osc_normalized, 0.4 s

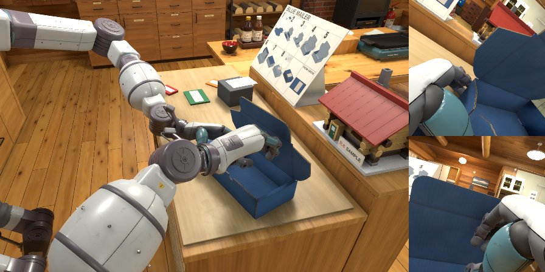R 808 -246 932, 56 32 -77, 81 -5 58, 30, tips 22 33 153, 30 83 154, 6 83 155. L 788 -100 819, 27 -89 -37, -96 -29 0, 119, tips 22 17 149, 30 -137 148, 6 -134 153. Base. Camera 538 -760 1388, 21 79 -57, 96 -26 -1

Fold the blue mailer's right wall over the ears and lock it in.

[0.058, 0.026, 0.005, -0.143, -0.119, 0.317, 0.50, 0.000, 0.000, 0.000, 0.000, 0.000, 0.000, 0.000, 0.000, 0.000, 0.000, 0.000, 0.000, 0.000, 0.000, 0.000, -0.99, -0.001, 0.024, -0.005, 0.000, -0.013, -0.004, 0.000, 0.000, 0.000, 0.000, 0.000, 0.000]
